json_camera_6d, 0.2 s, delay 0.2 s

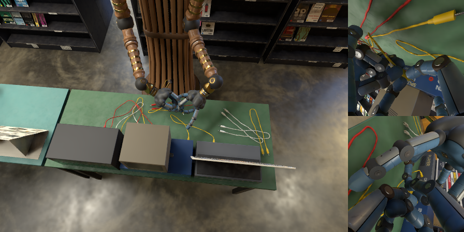R 41 -48 1314, 84 52 18, -19 58 -79, 0, tips 0 16 154, 10 0 178, 0 -24 111, -11 0 179. L 50 -24 1302, -65 59 48, 70 21 69, 5, tips 0 14 162, 116 0 177, -1 -11 162, -116 0 177. Base. Camera 2061, -3 -41 -91
{"right": {"position": [0.041, -0.048, 1.314], "rotation": [0.513, -0.629, -0.584, -0.188, 0.581, -0.792], "gripper": 0.000, "thumb": [0.000, 0.016, 0.154], "index": [0.010, 0.000, 0.178], "middle": [0.000, -0.024, 0.111], "ring": [-0.011, 0.000, 0.179]}, "left": {"position": [0.050, -0.024, 1.302], "rotation": [-0.303, -0.780, 0.548, 0.695, 0.212, 0.687], "gripper": 0.005, "thumb": [0.000, 0.014, 0.162], "index": [0.116, 0.000, 0.177], "middle": [-0.001, -0.011, 0.162], "ring": [-0.116, 0.000, 0.177]}, "base": [0.000, 0.000, 0.000]}

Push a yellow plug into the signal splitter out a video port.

{"right": {"position": [0.042, -0.048, 1.314], "rotation": [0.513, -0.629, -0.584, -0.188, 0.581, -0.792], "gripper": 0.000, "thumb": [0.000, 0.019, 0.151], "index": [-0.006, -0.001, 0.169], "middle": [0.000, -0.026, 0.113], "ring": [0.005, 0.000, 0.169]}, "left": {"position": [0.058, -0.023, 1.297], "rotation": [-0.304, -0.780, 0.547, 0.695, 0.212, 0.687], "gripper": 0.012, "thumb": [0.000, 0.017, 0.162], "index": [0.117, 0.000, 0.176], "middle": [-0.001, -0.015, 0.162], "ring": [-0.116, 0.000, 0.177]}, "base": [0.000, 0.000, 0.000]}
